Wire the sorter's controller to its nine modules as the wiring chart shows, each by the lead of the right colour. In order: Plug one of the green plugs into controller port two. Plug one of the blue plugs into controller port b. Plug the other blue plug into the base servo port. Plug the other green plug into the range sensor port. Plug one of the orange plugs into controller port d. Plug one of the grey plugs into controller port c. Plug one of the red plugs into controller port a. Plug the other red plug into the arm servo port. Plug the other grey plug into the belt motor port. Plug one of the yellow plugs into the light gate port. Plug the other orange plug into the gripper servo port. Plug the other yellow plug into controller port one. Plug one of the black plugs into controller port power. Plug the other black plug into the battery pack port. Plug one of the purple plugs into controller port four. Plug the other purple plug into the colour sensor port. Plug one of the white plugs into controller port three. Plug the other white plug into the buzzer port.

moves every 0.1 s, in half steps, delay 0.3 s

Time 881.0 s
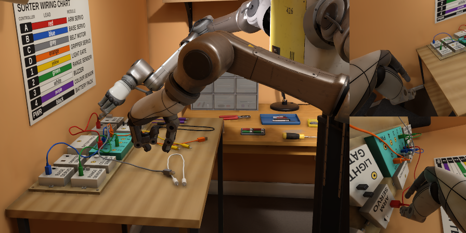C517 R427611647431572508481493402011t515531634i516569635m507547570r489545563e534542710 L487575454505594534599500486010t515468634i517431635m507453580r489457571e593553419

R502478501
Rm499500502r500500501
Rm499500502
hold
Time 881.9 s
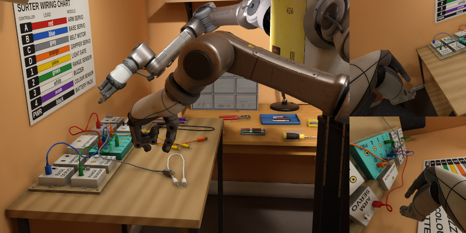C517 R429598647430571508481492402011t515531634i517570636m506546580r489543571e535531713 L487575454505594534599500486010t515468634i517431635m507453580r489457571e593553419

R544500340453536443500e447574451
R571494321455534431500e440580438
R597484319461528426500e439576430
R615476334471520427500e441566424
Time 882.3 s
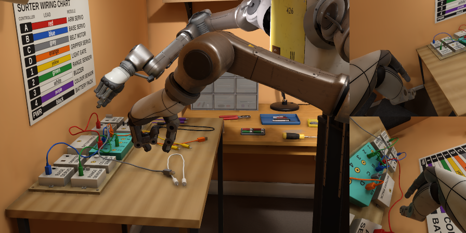C517 R431599629446584502462478410011t515531634i517570636m506547580r489543571e529539708 L487575454505594534599500486010t515468634i517431635m507453580r489457571e593553419

R622472359482512433500e448556426
R611470393491504444500e456542435
R586474429496500461500e466528449
R552484464499498479500e480514470
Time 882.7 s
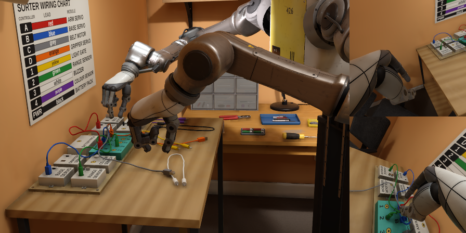C517 R450598592492598482434482428011t515531634i517570636m506547580r489543571e518555695 L487575454505594534599500486010t515468634i517431635m507453580r489457571e593553419

R521492488
R504498499501500498500
hold
hold
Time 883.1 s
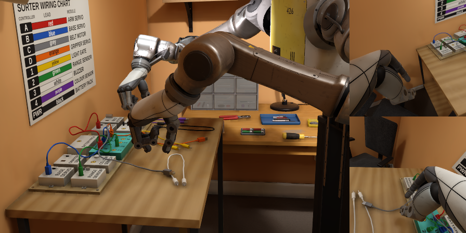C517 R469593575520595478429498429011t515531634i517570636m506547580r489543571e511562685 L487575453505594534599500486010t515468634i517431635m507453580r489457571e593553419

R501498503
hold
R501498504
hold
hold
